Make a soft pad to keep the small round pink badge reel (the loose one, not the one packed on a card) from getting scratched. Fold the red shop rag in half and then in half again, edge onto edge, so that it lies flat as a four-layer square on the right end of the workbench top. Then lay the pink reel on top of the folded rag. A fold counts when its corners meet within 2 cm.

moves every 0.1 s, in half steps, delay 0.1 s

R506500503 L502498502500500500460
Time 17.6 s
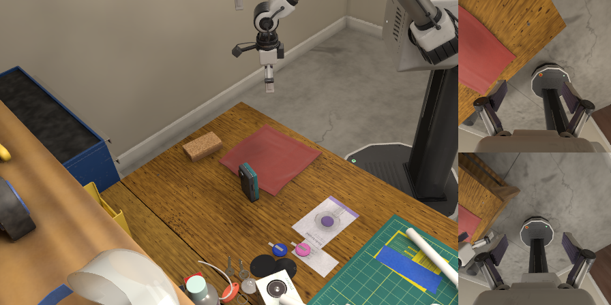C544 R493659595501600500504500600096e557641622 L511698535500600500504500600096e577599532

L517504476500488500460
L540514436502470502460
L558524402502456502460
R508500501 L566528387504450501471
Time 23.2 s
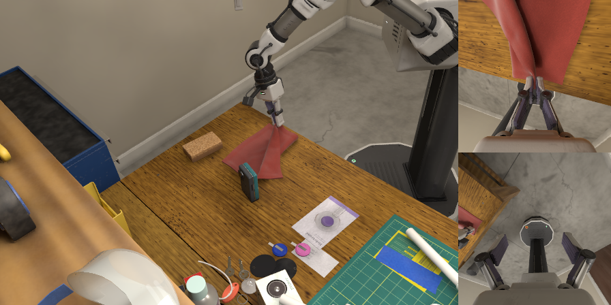C544 R493659595501600500504500600096e558640622 L515716509519596481431527567004e565611518

hold
hold
L501498504
L501498504
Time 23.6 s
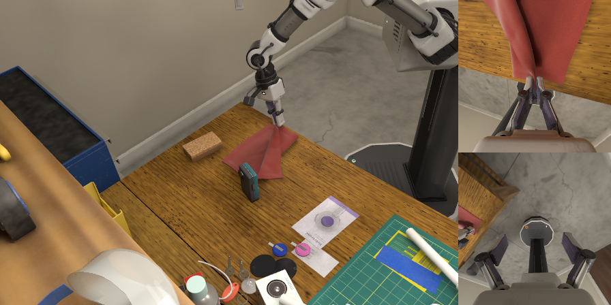C544 R493659595501600500504500600096e558640622 L516716509519596481431527567004e565611517

L501498504
hold
hold
hold
L488506520
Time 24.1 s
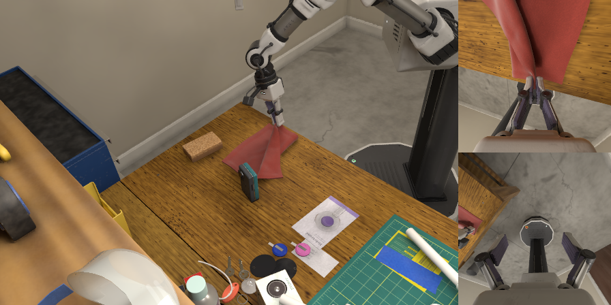C544 R493658595501600500504500600096e558640622 L515716509519596481431527567004e564611518

L476516533
L474530536
L481536525
L493526511
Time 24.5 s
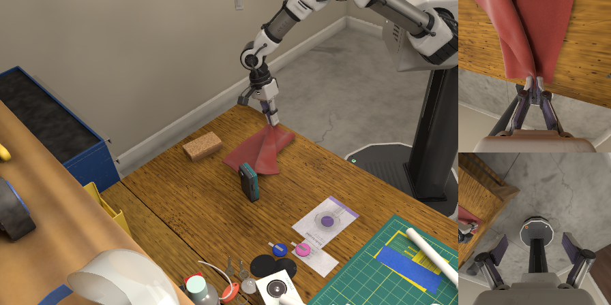C544 R493659595501600500504500600096e558640622 L511720514520596481431528567004e561615523

hold
L504498501
hold
hold
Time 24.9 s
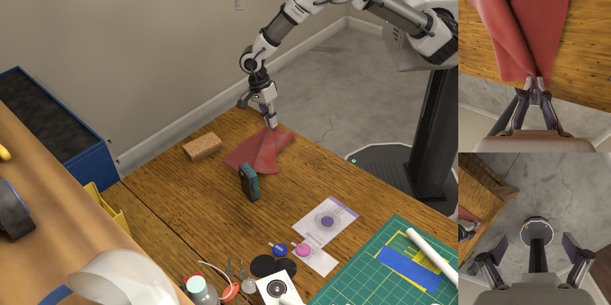C544 R493658595501600500504500600096e558640622 L511723515519596481430527567004e559617524

hold
L500498502500500500526
L499492504
L495474509
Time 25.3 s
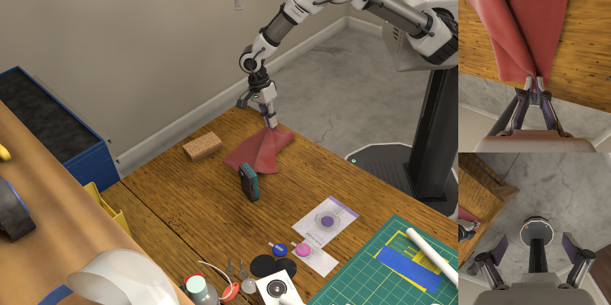C544 R493659595501600500504500600096e558640622 L510723515519596481431527567009e559617524

L493456505500496500500
L494456472503478508500
L499470430506458515500
L505486395507442523500
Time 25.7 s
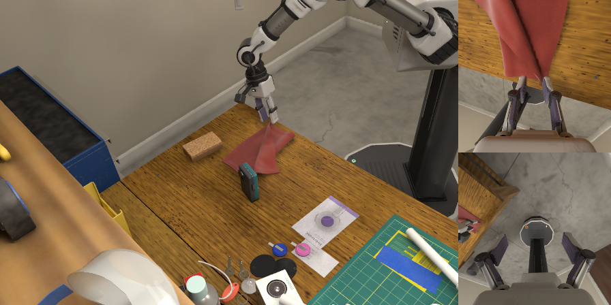C544 R493659595501600500504500600096e558640622 L509716513518597484424524561030e561615523

L506494378507434525500
L508496374507432525500
L508496374507430525500
L508496376505430526500
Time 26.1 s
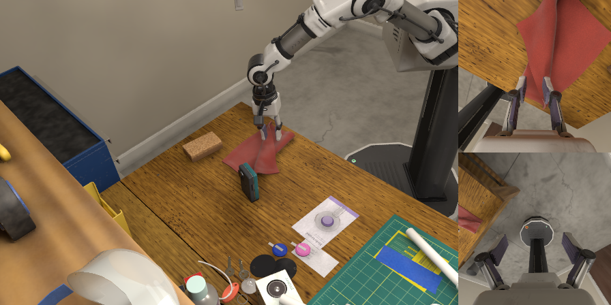C544 R493659594501600500504500600096e558641622 L509715489507600496403508524030e569614497

L507496382505434524500
L506498421502456516500
L504500465499480508500
hold
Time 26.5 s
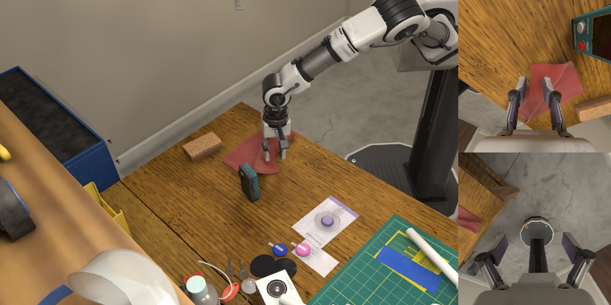C544 R493658594501600500504500600096e558641622 L510715470494600500401495488030e581619475

hold
hold
hold
L506498499
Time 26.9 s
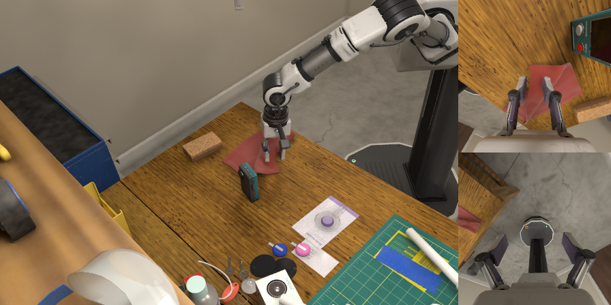C544 R493659595501600500504500600096e558640622 L510715470494600499401494487030e581619474

L506496499
hold
L504496501
hold
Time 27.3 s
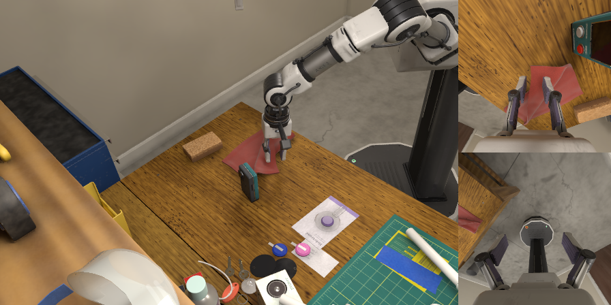C544 R493658595501600500504500600096e558640622 L510715470494600499401494487030e582619474

hold
hold
L500524498500498500500
L497550494500496500500
L499562494500496500500
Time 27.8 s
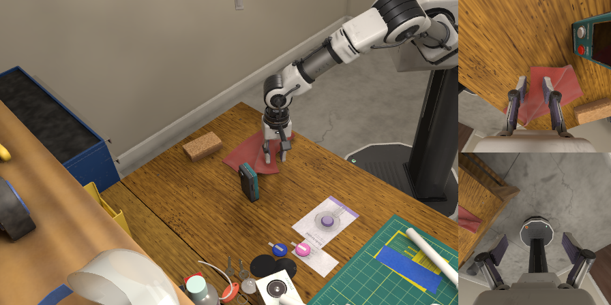C544 R493658595501600500504500600096e558641622 L510718470494600499401494487030e581619474

L500548498
L502524500
L504506501
hold
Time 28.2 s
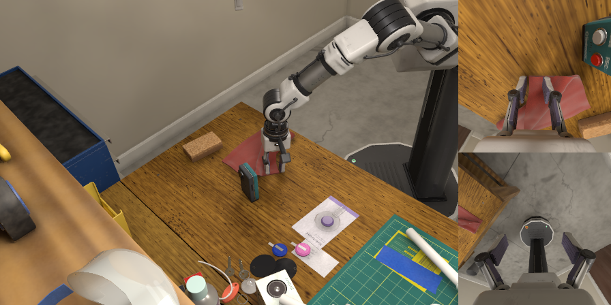C544 R493658595501600500504500600096e558640622 L510726469494600499401494485030e577624474

hold
hold
L502500502500498500470
L500498502
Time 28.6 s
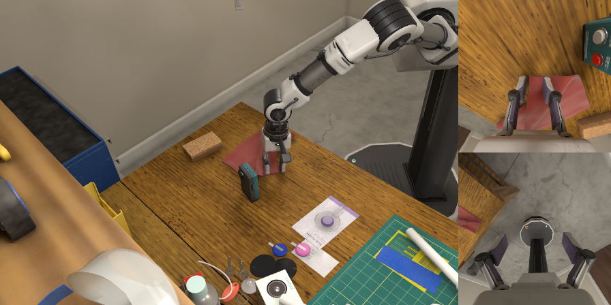C544 R493659595501600500504500600096e558640622 L510726469494600499401493486030e577624473

hold
hold
hold
L502496502500502498500
L491480507500508498500
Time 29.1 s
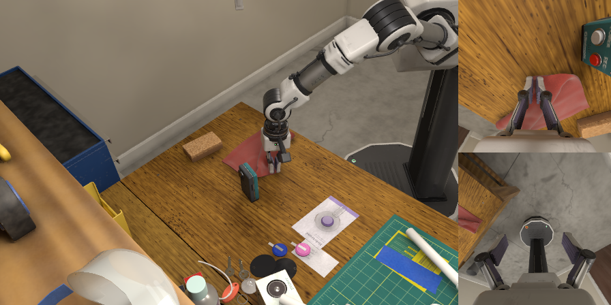C544 R493658595501600500504500600096e558640622 L509725469493600499401493485005e577624474

L477460511498516496500
L462444517493532493500
L450438523490548487500
L441448528488558485500
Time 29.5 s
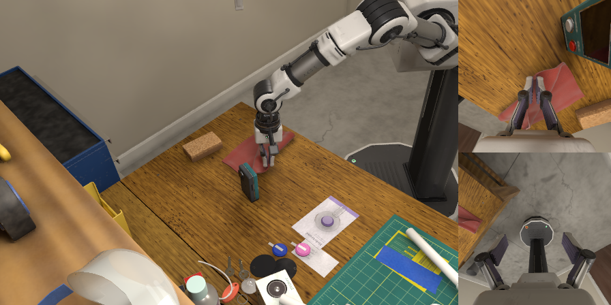C544 R493658595501600500504500600096e558641622 L504718470497600497400497499004e574622479

L437462528488560485500
L439480526488560487500
L441494524488560487500
L441514526488560487500
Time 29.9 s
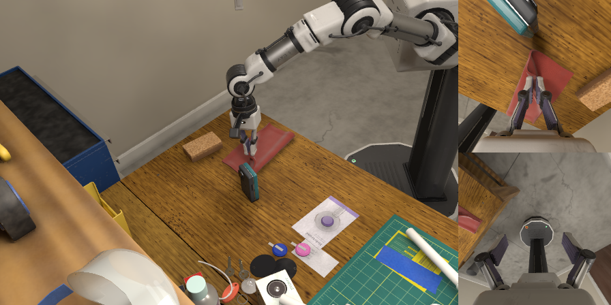C544 R493659595501600500504500600096e558641622 L492712475504599489408508538004e563625493

L443528526488558487500
L462524519491540491500
hold
hold
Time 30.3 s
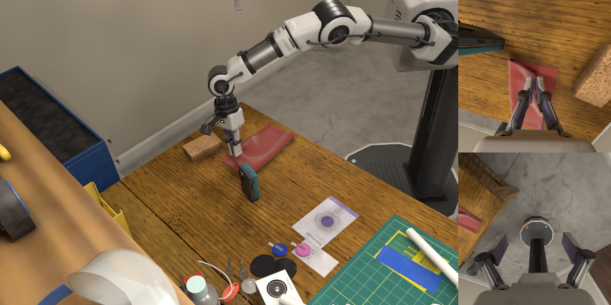C544 R493659595501600500504500600096e558641622 L482716479508598480425519564004e552636503

hold
hold
hold
hold
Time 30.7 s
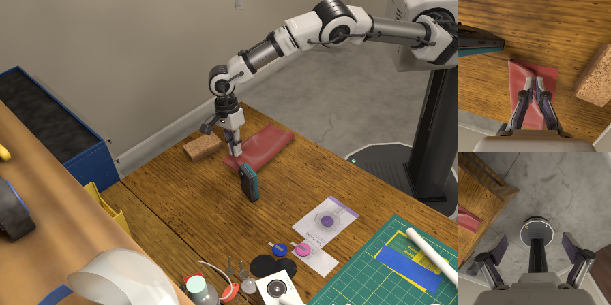C544 R493658595501600500504500600096e558641622 L482716479507598480425518564004e552636503

L501498504
hold
hold
hold
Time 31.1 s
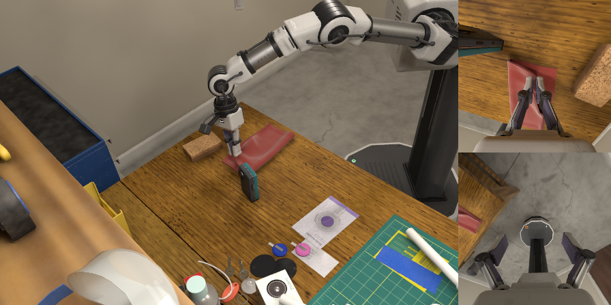C544 R493658595501600500504500600096e558640622 L482716479507598480425518564004e552636504

L489508506
L473520508
L473532508
L485534506
L497522504
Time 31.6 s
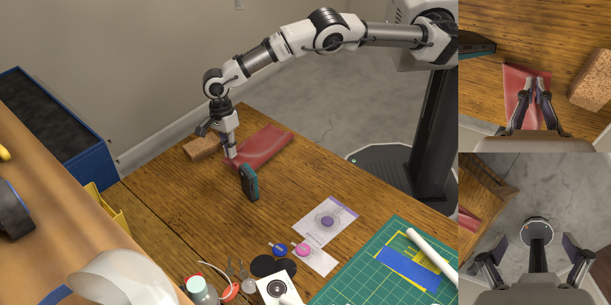C544 R493658595501600500504500600096e558640622 L478720480508598480425519564004e548643506

hold
hold
hold
hold
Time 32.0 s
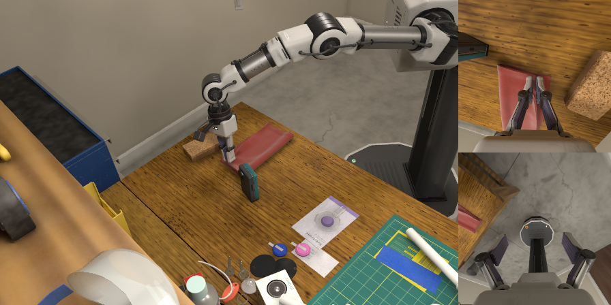C544 R493658595501600500504500600096e558640622 L477723480507598480425518564004e548645506

hold
hold
L506496501
hold
hold
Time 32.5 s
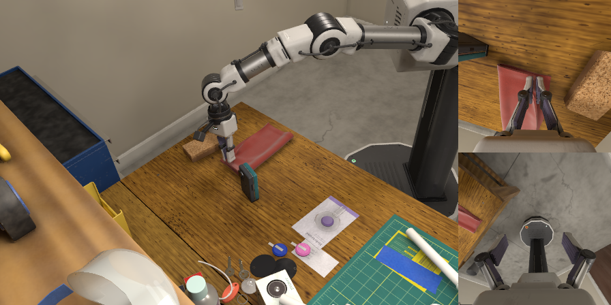C544 R493658595501600500504500600096e558640622 L477723480507598480425518564004e548645506

hold
L502496504500500500532
L501492506
L497476510
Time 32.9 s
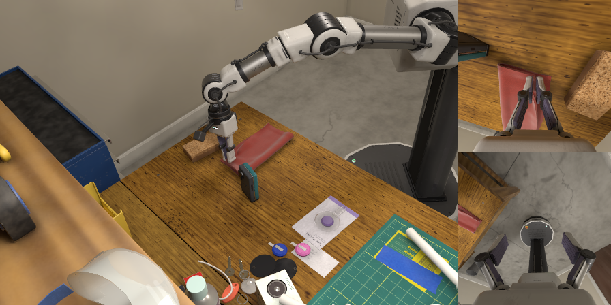C544 R493658595501600500504500600096e558640622 L477722480507598480425518564010e548645506

L498460514500504500500
L511456525500520500500
L531466534502540498500
L550478542501558496500
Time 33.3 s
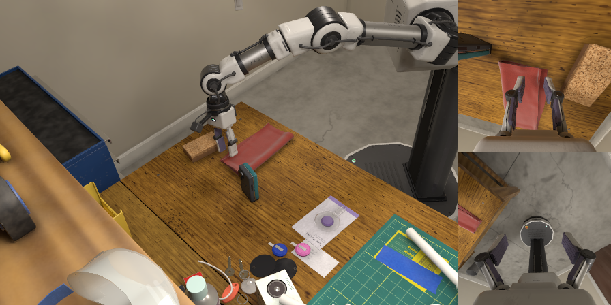C544 R493659595501600500504500600096e558640622 L477717483506598480430518569036e549642507

L560486545501568496500
L564492546501570494500
L565494548503572494500
L562494546503570494500
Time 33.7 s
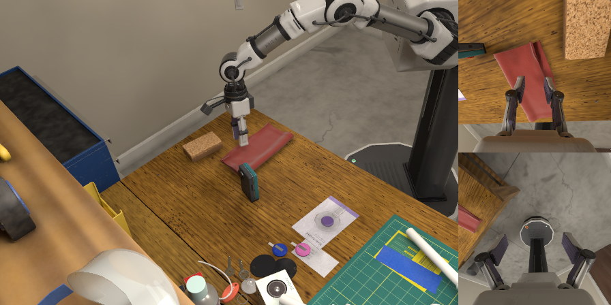C544 R493658595501600500504500600096e558640622 L488714492500598479468519593036e557624508

L562494546503572494500
L562494546501570494500
L564494546501572494500
L564494546501572494500
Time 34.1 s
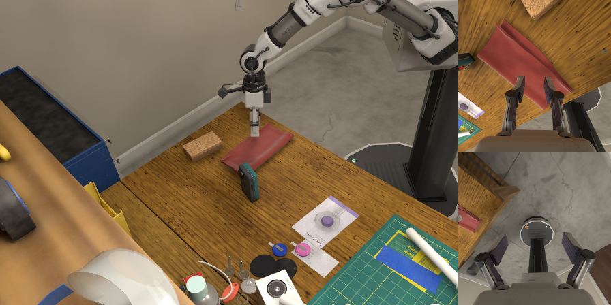C544 R493659595501600500504500600096e558640622 L499714500494598482514519597036e565613509

L564494546503570494500
L562496546503570494500
L560496543503566494500
L540496529501544496500
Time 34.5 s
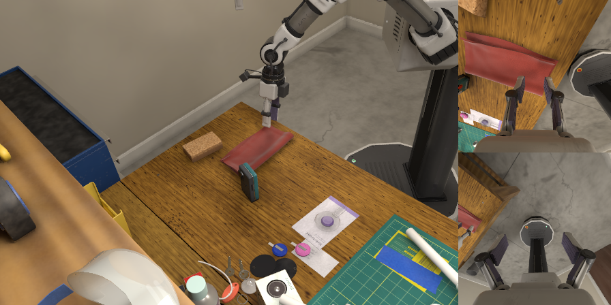C544 R493659595501600500504500600096e558640622 L511713509490599487558517580036e572605511

L520496514502520498500
hold
hold
hold
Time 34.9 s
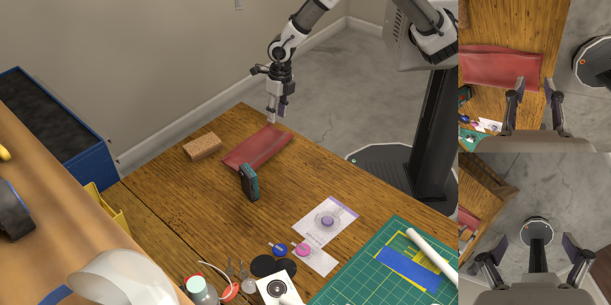C544 R493659595501600500504500600096e558640622 L515713512489599489569515571036e575602512

L502498502
L502502502
L498528498
L493556495
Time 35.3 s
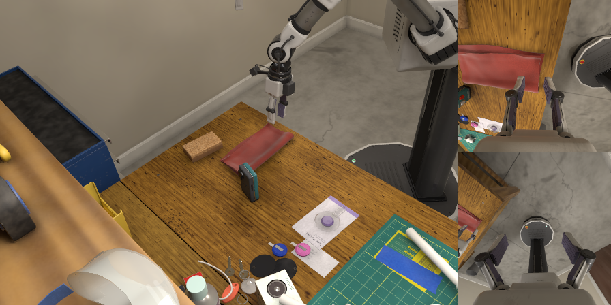C544 R493658595501600500504500600096e558640622 L515714512489599489569515571036e575602512

L495568493
L498556496
L502530500
hold
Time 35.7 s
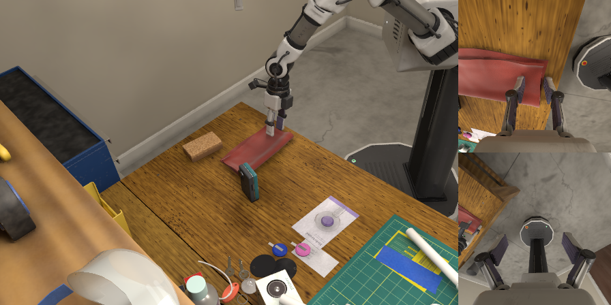C544 R493659595501600500504500600096e558640622 L513725510490599489569515571036e569609511

hold
hold
hold
L502500500500500500490
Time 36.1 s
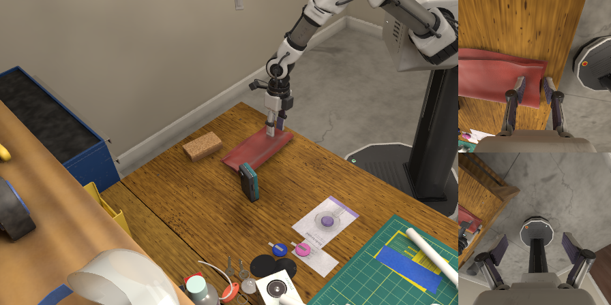C544 R493659595501600500504500600096e558640622 L513725510489599489569515571036e568609511

L502500500500500500490
L502500500500500500490
L502498502500500500490
L502498502500500500490
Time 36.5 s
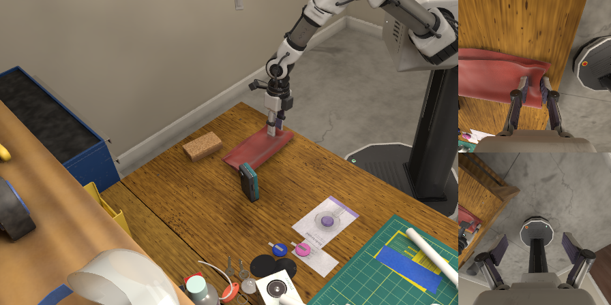C544 R493659595501600500504500600096e558640622 L513725510489599489569515571021e568609510

L502496500500500500491
L495478493500500498492
L486456484502500498495
L474438473505500495495
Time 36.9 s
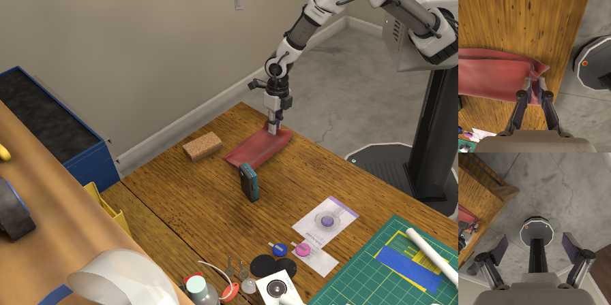C544 R493659595501600500504500600096e558640622 L512723509490599489569515571008e568609510

L465432462507500493500
L455436451511500489500
L447446446511500489500
L440466441513500488500
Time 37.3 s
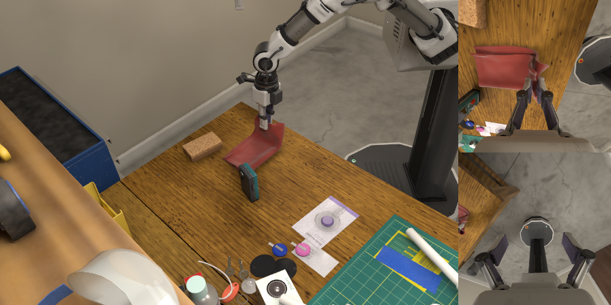C544 R493658595501600500504500600096e558640622 L505711501495600496570507572008e571608503

L437488437513500488500
L442516439513500488500
L449536446509500489500
L467532466505500493500
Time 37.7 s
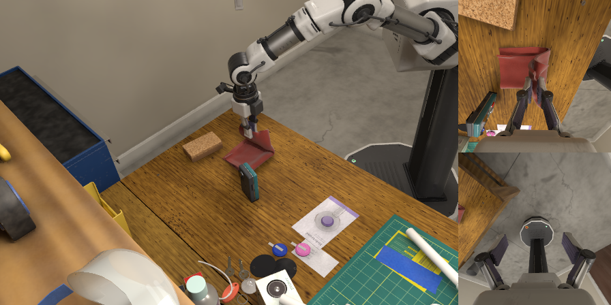C544 R493659595501600500504500600096e558641622 L493710489504600505570494572008e564620497

hold
L502500500
L506498503
hold
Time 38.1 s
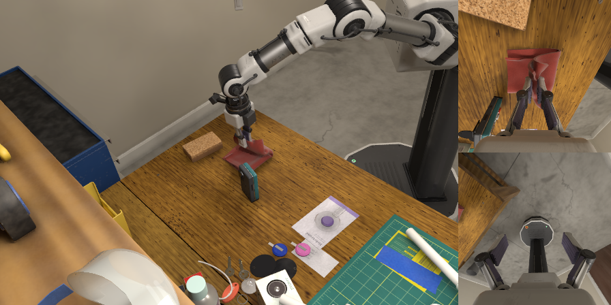C544 R493658595501600500504500600096e558641622 L490713486506600506570492571008e559628496

hold
L500500502
L498500502
hold
